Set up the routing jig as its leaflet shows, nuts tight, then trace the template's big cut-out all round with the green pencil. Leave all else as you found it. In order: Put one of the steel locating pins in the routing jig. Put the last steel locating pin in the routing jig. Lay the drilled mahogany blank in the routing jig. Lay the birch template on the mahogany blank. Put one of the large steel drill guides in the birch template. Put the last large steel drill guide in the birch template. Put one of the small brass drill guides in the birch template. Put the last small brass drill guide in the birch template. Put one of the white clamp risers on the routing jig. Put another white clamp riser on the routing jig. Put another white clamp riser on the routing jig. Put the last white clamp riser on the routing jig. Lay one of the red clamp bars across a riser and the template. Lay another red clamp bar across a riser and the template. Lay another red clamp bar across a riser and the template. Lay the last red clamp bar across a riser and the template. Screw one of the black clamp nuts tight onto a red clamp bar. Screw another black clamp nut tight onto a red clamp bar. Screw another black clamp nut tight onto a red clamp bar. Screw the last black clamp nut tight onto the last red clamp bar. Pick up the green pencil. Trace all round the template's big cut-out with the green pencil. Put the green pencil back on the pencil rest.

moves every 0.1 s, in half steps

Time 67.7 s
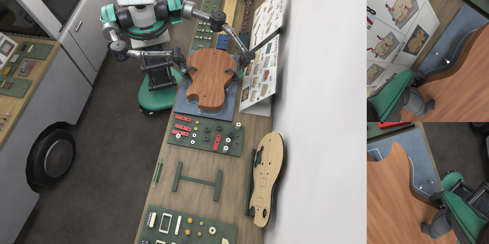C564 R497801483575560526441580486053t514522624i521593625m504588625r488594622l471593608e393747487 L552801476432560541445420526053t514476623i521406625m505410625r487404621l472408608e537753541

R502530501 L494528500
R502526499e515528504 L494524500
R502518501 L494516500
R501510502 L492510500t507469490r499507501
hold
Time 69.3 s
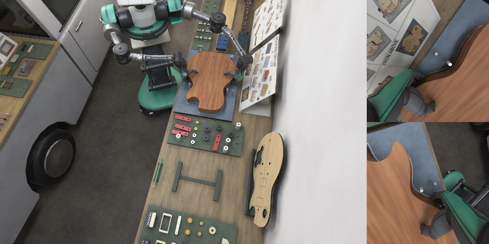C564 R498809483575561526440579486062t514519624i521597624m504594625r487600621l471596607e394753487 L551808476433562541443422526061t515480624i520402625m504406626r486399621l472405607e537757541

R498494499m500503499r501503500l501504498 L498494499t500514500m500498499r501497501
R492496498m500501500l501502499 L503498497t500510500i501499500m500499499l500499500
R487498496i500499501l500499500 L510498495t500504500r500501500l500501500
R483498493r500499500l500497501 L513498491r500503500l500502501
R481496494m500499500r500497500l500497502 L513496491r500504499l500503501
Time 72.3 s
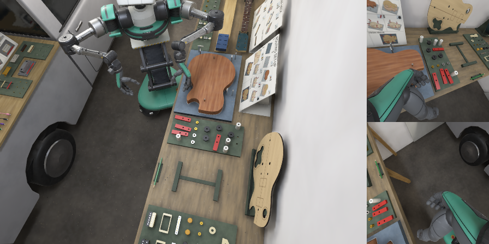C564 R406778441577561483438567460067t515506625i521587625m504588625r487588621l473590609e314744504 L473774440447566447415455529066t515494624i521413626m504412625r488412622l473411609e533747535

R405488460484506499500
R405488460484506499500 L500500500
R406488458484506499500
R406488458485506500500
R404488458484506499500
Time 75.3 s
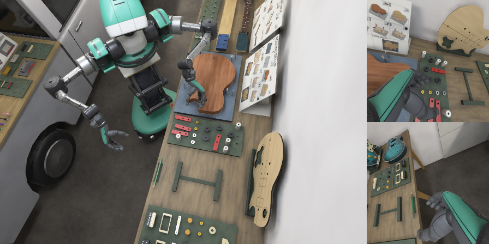C564 R406773354584554491456557431067t515506625i521587625m504588625r487588621l473590609e310750426 L499773407470564429410456497066t515494624i521413626m504412625r488412622l473411609e523747516

B538471539
B536473537
B534475534
B531477531
B527480528
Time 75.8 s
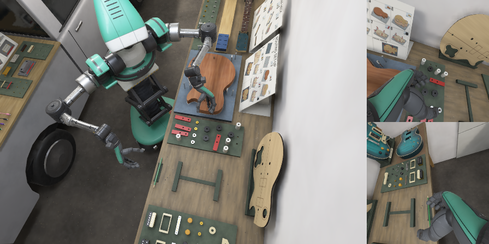C564 R427773332584554503466557425067t515506625i521587625m504588625r487588621l473590609e322750391 L512773397480564426412456485066t515494624i521413626m504412625r488412622l473411609e521747509

B523483524
L499498504 B519486519
B514489515
B510492510
B505496505
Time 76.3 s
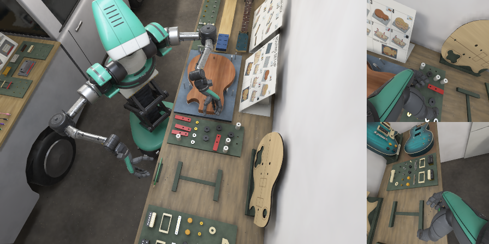C564 R439774322584554509471557423067t515506625i521587625m504588625r487588621l473590609e330750374 L519773393485564425413456479066t515494624i521413626m504412625r488412622l473411609e521747506

B502497503
B503491507
B506482515
B510474523
B513465530
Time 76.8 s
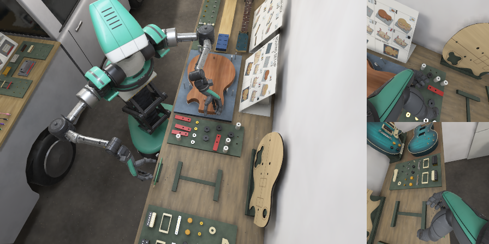C564 R444773318583554512475557422067t515506625i521587625m504588625r487588621l473590609e332750364 L520773393489564424414456475066t515494624i521413626m504412625r488412622l473411609e517747504

B516457536
B519451542
B521447547
B523442551
R501502498 B525439553
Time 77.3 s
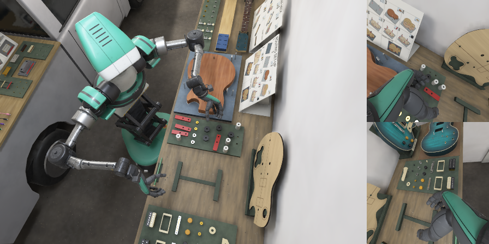C564 R457773302581554524486557419067t515506625i521587625m504588625r487588621l473590609e342750327 L522773387500564423418456463066t515494624i521413626m504412625r488412622l473411609e501747496

B525437555
B525437555
B525438553
B523441551
B521445548
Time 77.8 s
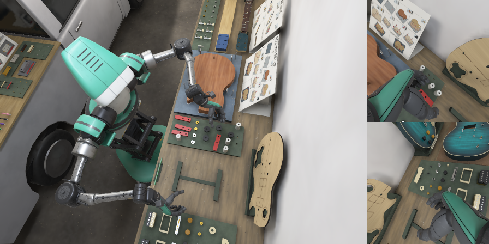C564 R482773281573554542505557418067t515506625i521587625m504588625r487588621l473590609e362750284 L527773378517564425429456446066t515494624i521413626m504412625r488412622l473411609e483747482

B520450543
B517456537
B513464531
B510472524
B507481517
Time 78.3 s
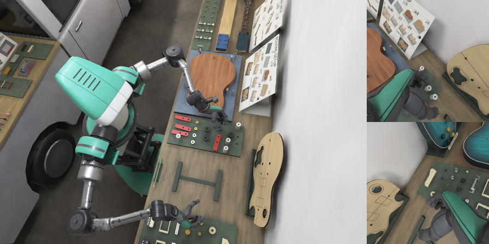C564 R499774272567554551516557420067t515506625i521587625m504588625r487588621l473590609e379750259 L531773374527564428437456436066t515494624i521413626m504412625r488412622l473411609e473747471

B504490509
hold
hold
hold
hold
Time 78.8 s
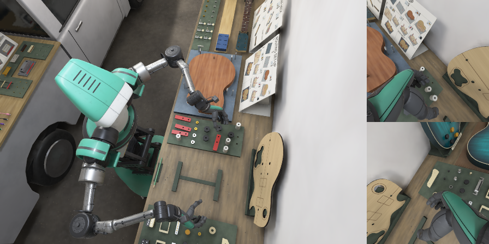C564 R501773272566554552517557420067t515506625i521587625m504588625r487588621l473590609e382750257 L531773374528564429438456436066t515494624i521413626m504412625r488412622l473411609e472747470

hold
hold
hold
R504500501499500498500t500499500i500499500r500499500l500499500 L504498501501500498500
R523508494497502489500t500504500i500493500m500494500r500493500l500494500 L524496496499502489500t500495500i500506500m500506500r500506500l500507500
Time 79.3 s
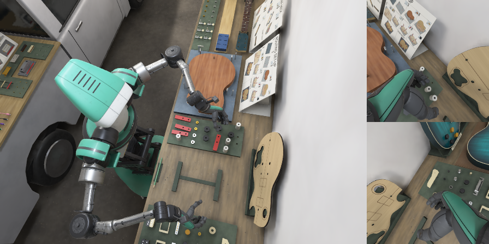C564 R501773271567553552517557419067t515506625i521587625m504588625r487588621l473589609e382750257 L531773374528564429437456436066t515494624i521413626m504412625r488412622l473411609e472747470

R545518488496504478500t500510499i500488500m500488500r500488500l500488500 L546494492496504478500t500489500i500511500m500512500r500512500l500512500
R565526485496504470500t500510500i500489500m500488500r500488500 L564492487494504469500t500489500i500511500m500512500r500512500
R576528482495506465500t500510500i500495500m500495500r500495500l500496500 L575490486493504465500t500497500i500501500m500501500r500505500l499503500
R580528481494506463500t500503500i500497500m500497500r500497500l500498500 L577490487494506463500t501485498i500508499m500504499r500503500l500502500e505512489
R579528479493506460500t500503500 L577488487495506461500t500498500i500503500m500502500l500501500e506512487
